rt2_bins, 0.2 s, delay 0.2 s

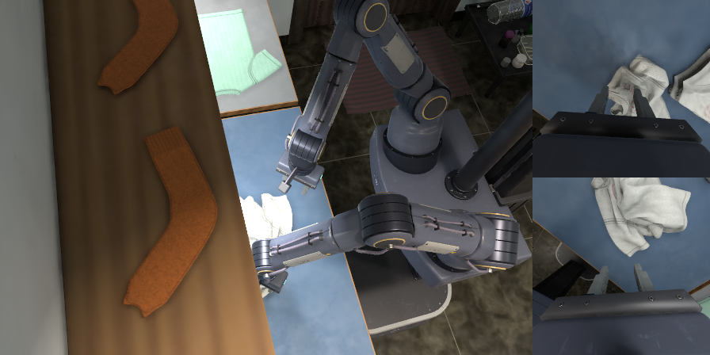R 404 -113 162, 0 0 -100, 74 -68 0, 45. L 550 99 68, -1 1 -100, 74 -67 -1, 45. Base. Camera 724 431 1450, -17 -41 -90, -96 27 7

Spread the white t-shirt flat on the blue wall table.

0 128 128 128 128 128 128 150 135 136 142 128 128 128 152 128 128 128
